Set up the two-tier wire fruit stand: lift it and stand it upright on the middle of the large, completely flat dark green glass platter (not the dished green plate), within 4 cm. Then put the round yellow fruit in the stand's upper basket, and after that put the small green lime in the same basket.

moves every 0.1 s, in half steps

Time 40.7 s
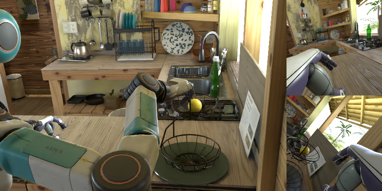C521 R525597472537585538559447561063t515508622i524587623m506587623r492531578l482533570e486586357 L394663566559577525493536407056t515488622i524417623m506417623r491469578l481468570e308650471

L432548523482476498500e486490484
L451544518487480498500e495496491
L473532512491484499500e494496502
L488516507496492499500e497498503
hold
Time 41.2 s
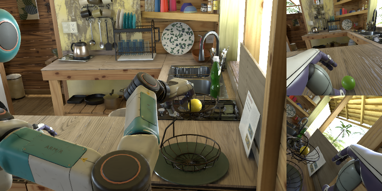C521 R525597472537585538559447561063t515508622i524587623m506587623r492531578l482533570e486585357 L380674571556579525511523403056t515488622i524417623m506417623r491469578l481468570e305648470

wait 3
L500500500
hold
L500500500
hold
L500500500
hold
L503502501
L512514504
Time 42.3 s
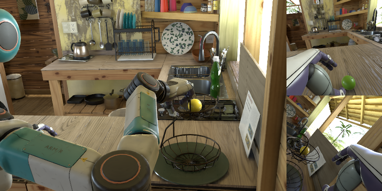C521 R525597472537585538559447561063t515508622i524587623m506587623r492531578l482533570e486585357 L380674571556579525511523403056t515488622i524417623m506417623r491469578l481468570e305648470

L525530510i500501500m500501500
L532540512t500496500i500504500m500504500e529518515
L532540512i500505500m500505500e519512523
L523532511t500496500m500505500e516510520
L518524508t500497500i500505500m500505500
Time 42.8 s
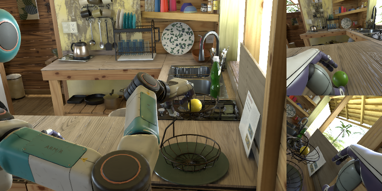C521 R525597472537585538559447561063t515508622i524587623m506587623r492531578l482533570e486585357 L388684574556579525511523403048t515484622i524422623m506422623r491469578l481468570e311652474

L510514505i500505500m500504500
Lt500498500i500505500m500504500
L500498500t500498500i500506500m500504500
Lt500497500i500505500m500504500
Lt500496500i500506500m500504500
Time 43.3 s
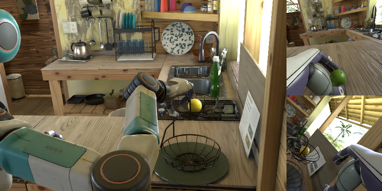C521 R525597472537585538559447561063t515508622i524587623m506587623r492531578l482533570e486585357 L389686575556579525511523403038t515482622i524429623m506428623r491469578l481468570e313653474

Lt500495500m500504500
Lt500499500i500502500m500499500
Lt500493498i499504499m500502499r500500499l501500500
Lt501487497i499507498m500505498r500501496l501501497
Lt502482496i499510498m500508498l502501496
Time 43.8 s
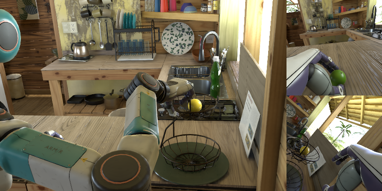C521 R525597472537585538559447561063t515508622i524587623m506587623r492531578l482533570e486586357 L389686575556579525511523403034t515480622i524431623m506430622r491469577l482468570e313653474

Lr500501496
Lt502483496i499510498m499508498r500501496l502500496
Lr500501496l502500496
Lr500501496
Lr500501496l501501496
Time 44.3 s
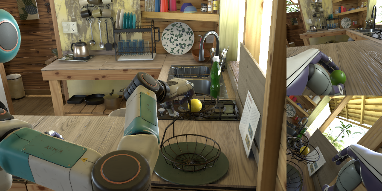C521 R525597472537585538559447561063t515508622i524587623m506587623r492531578l482533570e486586357 L389686575556579525511523403032t515479622i524432623m506431623r492471571l484469563e313653474

L499480498
L499458498r500501496l500500497
L498444501r500501496l500500498
L498442501
L500460500r500500496l500499498
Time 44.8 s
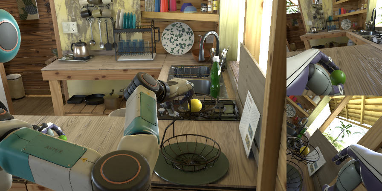C521 R525597472537585538559447561063t515508622i524587623m506587623r492531578l482533570e486586357 L389675574556579525511523403032t515479622i524432623m506431622r492472567l483470559e311652476

hold
L500498500
hold
L500498500r500499498
L513480495503506501500
L531456491508512505500
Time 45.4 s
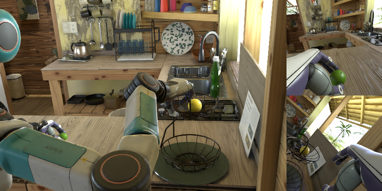C521 R525597472537585538559447561063t515508622i524587623m506587623r492531578l482533570e486586357 L390672574556579525509524403032t515479622i524432623m506431622r492471564l483469556e310651478

L552440485514518508500e499496539
L570434481514522510500e506498551
L579432478515524512500e517502560
L583434476517524511500e527504563
L585438475516524509500
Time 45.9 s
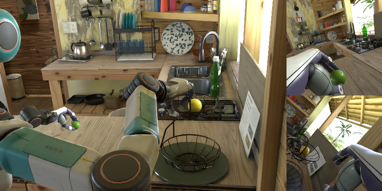C521 R525597472537585538559447561063t515508622i524587623m506587623r492531578l482533570e486585357 L411653568553581525485539409032t515479622i524432623m506431622r492471564l483469556e314652491

L585438475516526509500
L584440474517526511500
L586442473517524511500
L588444472516524509500
L590444472514526510500
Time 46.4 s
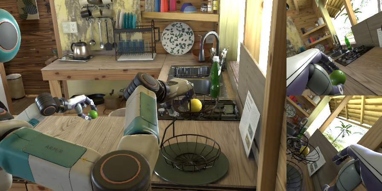C521 R525597472537585538559447561063t515508622i524587623m506587623r492531578l482533570e486585357 L435637561551582526461549422032t515479622i524432623m506431622r492471564l483469556e329652510

L588446472514526510500
L588446472516524509500
L590448472516524509500
L591450469516526509500e586472554
L591452469517526511500e587468547
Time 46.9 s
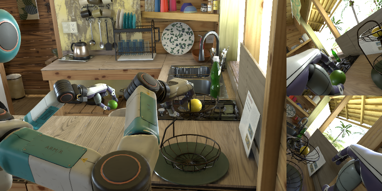C521 R525597472537585538559447561063t515508622i524587623m506587623r492531578l482533570e486586357 L460624553549583527439555442032t515479622i524432623m506431622r492471564l483469556e351646526

L591454469517524511500e590466535
L592456466514524510500
L594456466514526510500
L596458465516526509500
L594462466516524509500
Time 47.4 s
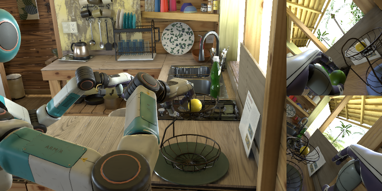C521 R525597472537585538559447561063t515508622i524587623m506587623r492531578l482533570e486585357 L485612544546584529423554466032t515479622i524432623m506431622r492471564l483469556e376636533

L595464463514524510500
L596466461514526510500
L596470461516526509500
L596476461515526507500
L598480458514526508500
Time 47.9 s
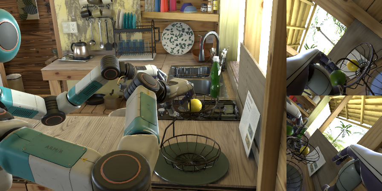C521 R525597472537585538559447561063t515508622i524587623m506587623r492531578l482533570e486585357 L512604534545584531413549494032t515479622i524432623m506431622r492471564l483469556e399621532

L599486457516524509500
L599492455516524509500
L596500454514524510500
L580506458514522508500
L564510466510518505500
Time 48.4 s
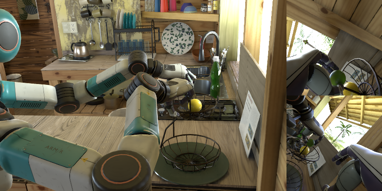C521 R525597472537585538559447561063t515508622i524587623m506587623r492531578l482533570e486585357 L536604524544583535410539519032t515479622i524432623m506431622r492471564l483469556e418605524

L537510478505510502500
hold
L499502498
hold
L500502500
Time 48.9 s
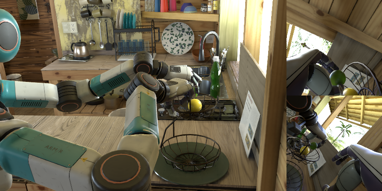C521 R525597472537585538559447561063t515508622i524587623m506587623r492531578l482533570e486585357 L539605522544583534410538522032t515479622i524432623m506431622r492471564l483469556e421603521

L502520499
L504540501
L504554501
L504556501
L502552499
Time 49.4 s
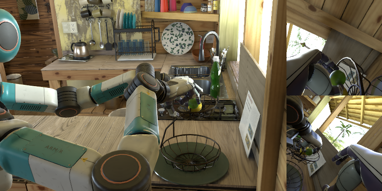C521 R525597472537585538559447561063t515508622i524587623m506587623r492531578l482533570e486585357 L541617522544583534410538522032t515479622i524432623m506431622r492471564l483469556e420607519

L500542500t501486496i498508498m500506498
L497532499t500494499i499503500m500502500
L499522498t500501500i501500500m500499500r500500501
L499512498i501500500r500500501
Lt500501500i500499500r500500499
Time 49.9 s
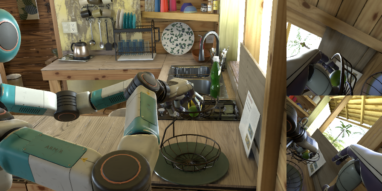C521 R525597472537585538559447561063t515508622i524587623m506587623r492531578l482533570e486585357 L541624522544583534410539522036t515481622i524431623m506430623r492471565l483469557e419611518

L498500501m500499500r500500499
Lt500501500i500497500m500498500
Lt500505500i500493500m500492500r500500503l500500502
Li500492500r499499505l500500504
Lt500503500r499499506l500500509
